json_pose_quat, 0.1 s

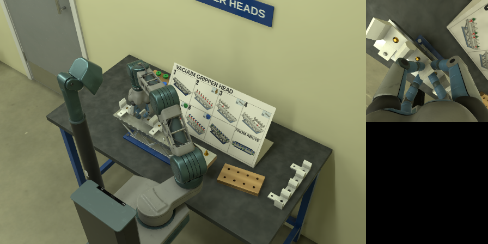R 422 379 156, 0 0 -100, -1 -100 0, 18, tips 0 -20 156, 26 0 156, 0 18 157, -24 0 156. Base. Camera -600 -693 1579, 54 44 -71, 61 -80 -3
{"arm": {"position": [0.422, 0.379, 0.156], "rotation": [0.002, 1.000, -0.004, -0.001], "gripper": 0.018, "thumb": [0.000, -0.020, 0.156], "index": [0.026, 0.000, 0.156], "middle": [0.000, 0.018, 0.157], "ring": [-0.024, 0.000, 0.156]}, "base": [0.000, 0.000, 0.000]}

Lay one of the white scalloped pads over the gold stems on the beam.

{"arm": {"position": [0.422, 0.378, 0.152], "gripper": 0.004, "thumb": [0.000, -0.003, 0.147], "index": [-0.004, 0.000, 0.140], "middle": [0.000, -0.012, 0.137], "ring": [0.005, 0.000, 0.139]}}
